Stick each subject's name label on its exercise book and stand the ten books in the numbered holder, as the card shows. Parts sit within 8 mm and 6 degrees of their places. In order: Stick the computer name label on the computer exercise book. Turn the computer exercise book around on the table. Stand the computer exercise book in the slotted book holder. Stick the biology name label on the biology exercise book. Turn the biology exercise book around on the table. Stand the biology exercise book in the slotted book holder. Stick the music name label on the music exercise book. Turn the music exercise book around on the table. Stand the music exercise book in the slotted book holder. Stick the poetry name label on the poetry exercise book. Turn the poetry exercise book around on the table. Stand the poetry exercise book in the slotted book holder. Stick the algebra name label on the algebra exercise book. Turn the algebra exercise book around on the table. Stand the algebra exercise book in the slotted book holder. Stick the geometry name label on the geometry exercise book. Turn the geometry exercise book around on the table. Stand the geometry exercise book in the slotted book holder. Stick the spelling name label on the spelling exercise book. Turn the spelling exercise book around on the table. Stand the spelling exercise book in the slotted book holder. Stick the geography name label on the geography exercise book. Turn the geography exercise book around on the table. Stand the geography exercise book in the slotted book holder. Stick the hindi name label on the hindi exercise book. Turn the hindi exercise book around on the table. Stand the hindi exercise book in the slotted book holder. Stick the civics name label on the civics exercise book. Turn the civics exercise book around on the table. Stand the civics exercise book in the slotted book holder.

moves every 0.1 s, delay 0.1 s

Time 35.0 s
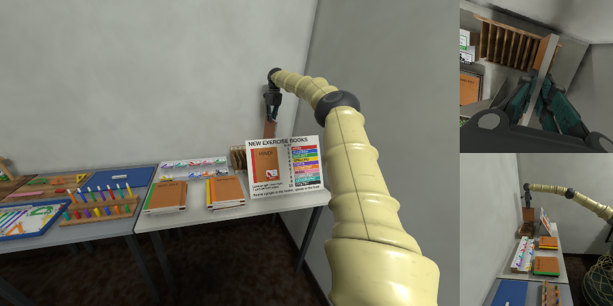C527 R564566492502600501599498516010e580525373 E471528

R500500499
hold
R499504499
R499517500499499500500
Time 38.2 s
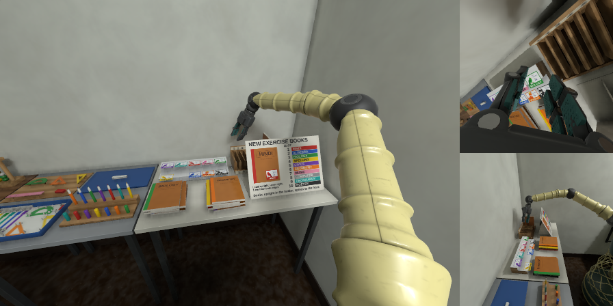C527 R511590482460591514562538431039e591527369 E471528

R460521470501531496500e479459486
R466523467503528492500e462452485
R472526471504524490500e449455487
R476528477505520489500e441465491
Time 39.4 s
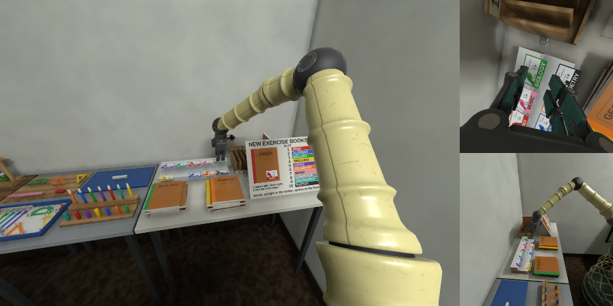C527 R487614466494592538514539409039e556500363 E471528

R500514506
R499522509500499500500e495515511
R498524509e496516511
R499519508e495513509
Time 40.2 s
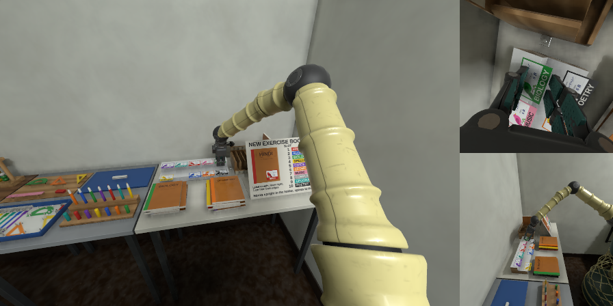C527 R487626471494592538515539409039e553508369 E471528

R499496503499500500500e501503502
R499494502495500499500e504507504
R499494502489500497500e504516509
R499496502488500497500e503518510
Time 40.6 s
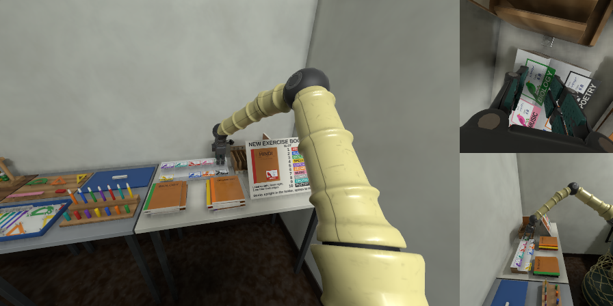C527 R486624473495594533515533407039e553510370 E471528

R499497501493500499500e501510506
hold
hold
R500500500500500500475
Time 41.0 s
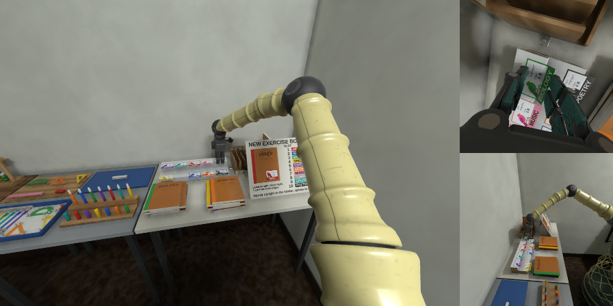C527 R486624473496597524516525404039e554515373 E471528

hold
hold
hold
R500503500498500499500
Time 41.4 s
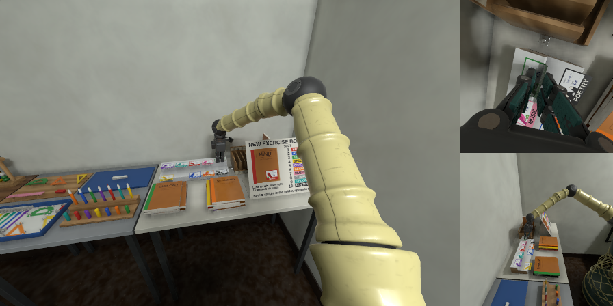C527 R486624473496597524516524404014e554515373 E471528

R500501497491500498500
R500501496486500498486
R500503499486500498500
R500503501490500498500
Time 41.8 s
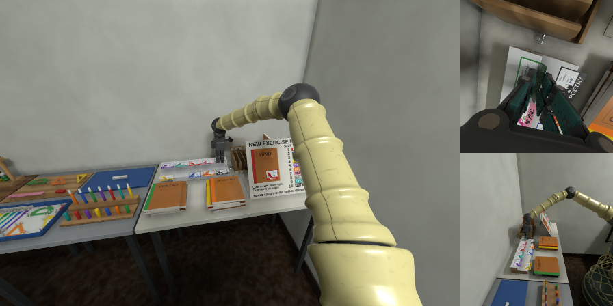C527 R486624473498600510516510402004e552520375 E471528

hold
hold
hold
R499499500501500495500
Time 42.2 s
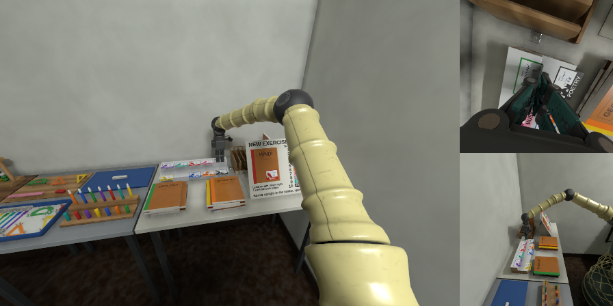C527 R486624473499600504517504401000e550524378 E471528

R498497500501501490500
R497495499502500487500
R497493499503500488500e474494496
R498489499502500491500e481495496
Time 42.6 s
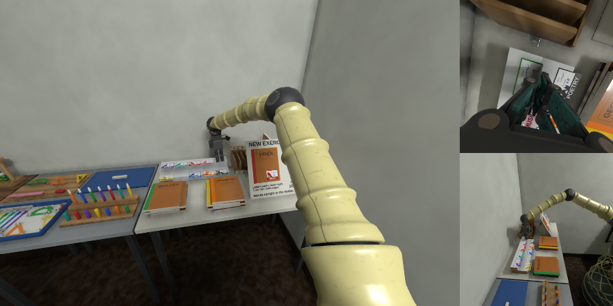C527 R486624473512599505517503401000e542523377 E471528

R498484499501500494500e489494496
R499478498500500500500e504491496
R500473499499500505500
R502480499499500505500
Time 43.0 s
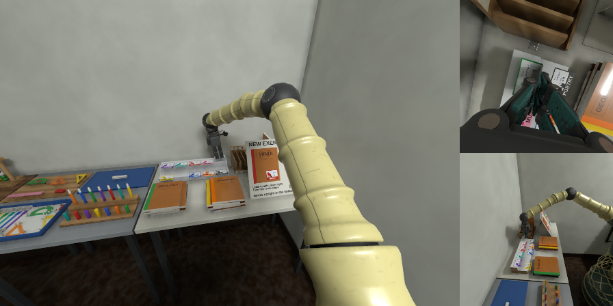C527 R485616472517598506517503401000e539520375 E471528

R501493499
hold
hold
hold
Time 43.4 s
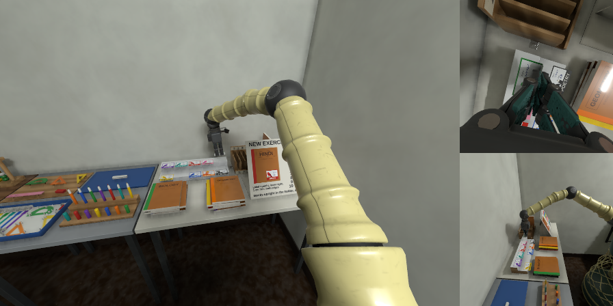C527 R486613472514599505517503401000e542518374 E471528

hold
R500499500
hold
hold
R500499499
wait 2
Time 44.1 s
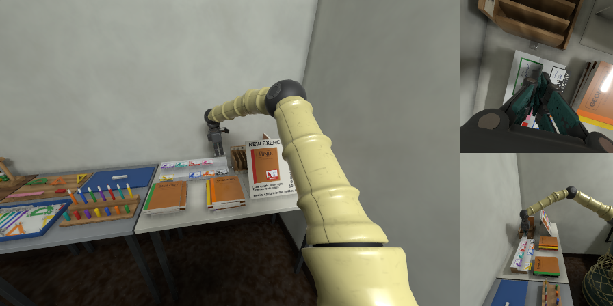C527 R486613472514599505517503401000e542518374 E471528

R495487493500500501500
R488475485500499502500
R477475472501498502500e504478487
R467486461500497503500e502478487
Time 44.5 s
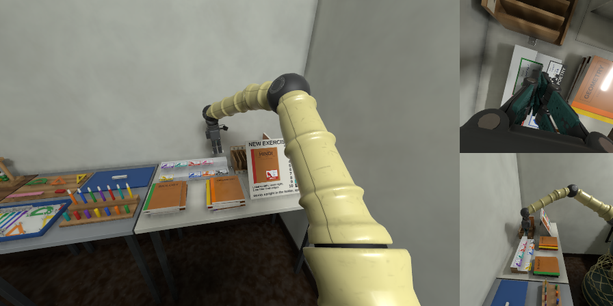C527 R482606468512599506518504402000e542514372 E471528

R461496456500497504500e498479487
R460500455499498504500e496482488
R462503454499499504500e494485489
R464504455500499504500e494484489
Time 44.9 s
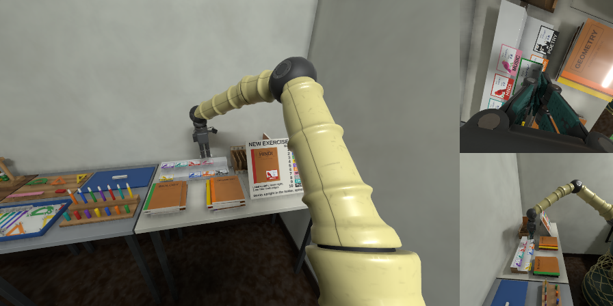C527 R466604449506600507521505402000e542504366 E471528

R465505453501500504500e492484488
R465504451501500504500e490483486
R466505449502500503500e486481483
R466505450504501503500e482479480
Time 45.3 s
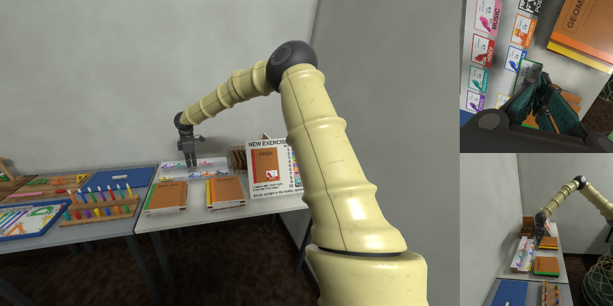C527 R450607429501600509521509403000e537497361 E471528

R467505450506502503500e476477476
R468506451507502503500e471476472
R471513453508501503500e464477469
R475521459509501503500e456480466
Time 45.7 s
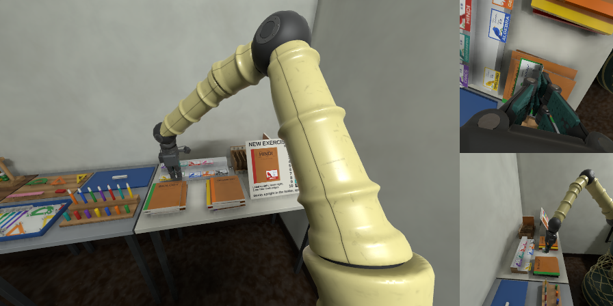C527 R436610407497598519518519404000e527487350 E471528

R484524472508501503500e455485466
R494522485506500502500e459490470
R500513495504500501500e476495482
Re492499494
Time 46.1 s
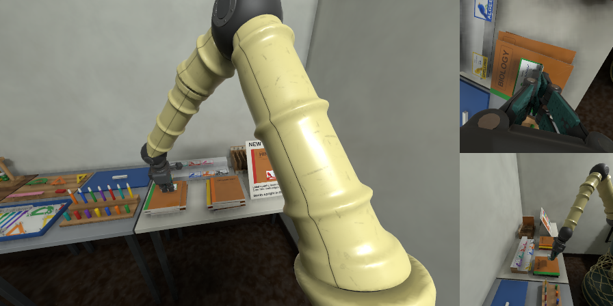C527 R430619397495595530517530406000e508480336 E471528

hold
hold
hold
hold
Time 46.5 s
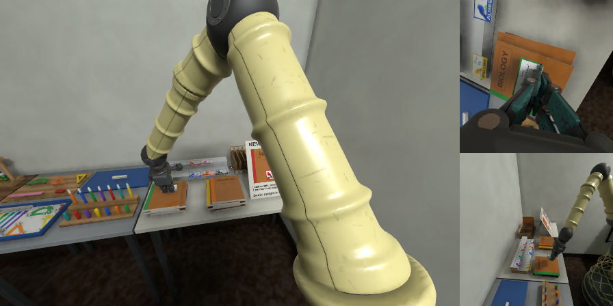C527 R431620397495595531516531406000e506479334 E471528

R499500500
hold
R499501500
hold
hold
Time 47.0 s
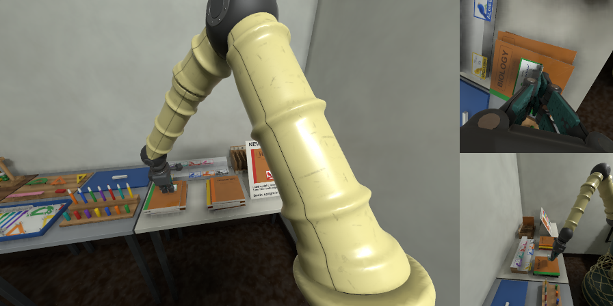C527 R430620397495595531516531406000e505480335 E471528

R500499500
R500502498501500500500e491498493
R499509496503501500500e475497481
R499512493501501500500e476499483
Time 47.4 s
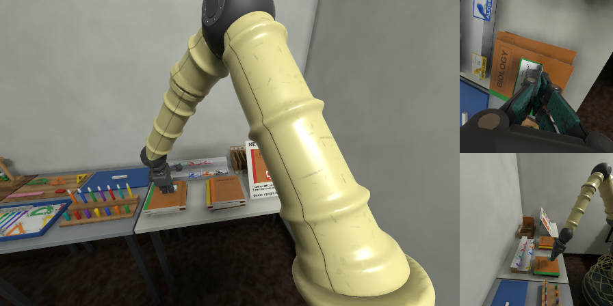C527 R430621397495595531516532407000e504479333 E471528

R500510490496500499500e493502499
R503509491490500498500e512508519
R503510493485500498500e524517536
R501511495483500498500e529524544
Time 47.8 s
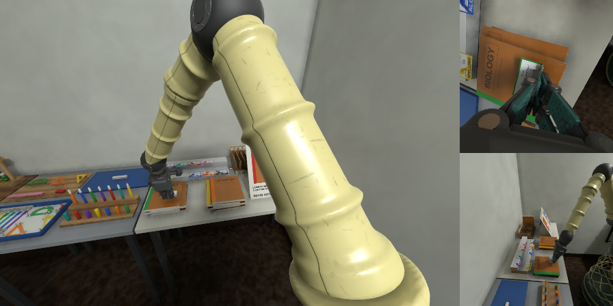C527 R431626393497597523516523404000e499481333 E471528

R500510498483500497500
R501509499485500498500
R500508500489500499500
R500507500493500499500
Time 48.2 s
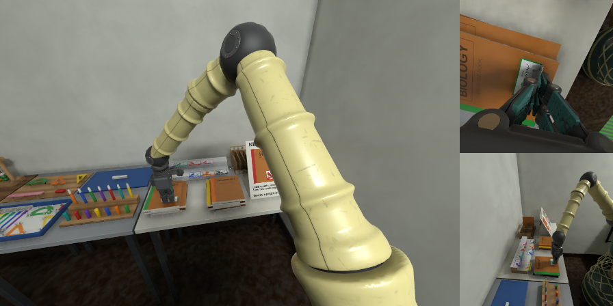C527 R431630392500600500517500401000e510491349 E471528

R499507500
R499508500499500500508
hold
hold
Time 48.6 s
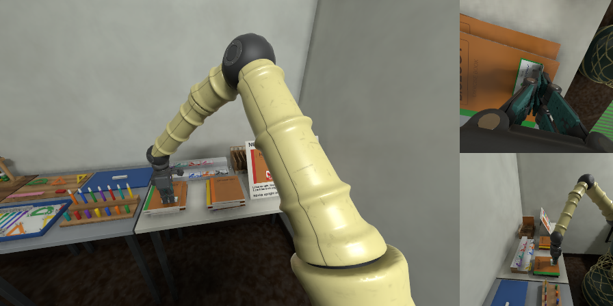C527 R430631392501600496517496402003e511495354 E471528

hold
hold
hold
R501498500
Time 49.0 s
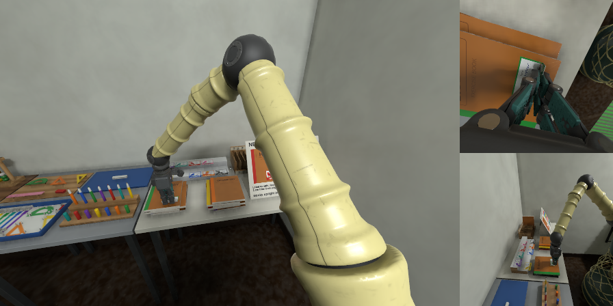C527 R430631392501600496517496402003e511495354 E471528

R501493500500500500540
R500487502502500500540e505493495
R500484505504500501540
R498489512503499501540
